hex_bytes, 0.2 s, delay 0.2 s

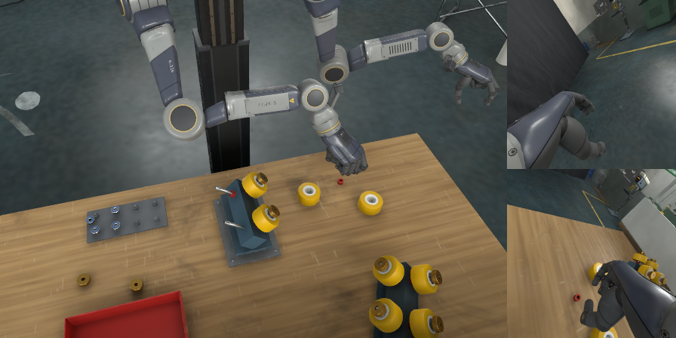R 237 807 689, -1 100 0, 83 1 -56, 16, tips 17 25 106, 18 69 108, 6 44 74, -10 40 66, -21 39 60. L 666 789 946, 20 97 -14, -94 23 26, 62, tips 15 -8 124, 24 -85 125, 6 -85 125, -10 -40 67, -21 -39 59. Base. Camera 870, 0 76 65, 100 0 0

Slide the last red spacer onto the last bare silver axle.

8058048BA7FF7F37FED3D8008008008008008008008008008008008008008008008008008008008008005AC800800800800800800800800800800800800800800800800800800
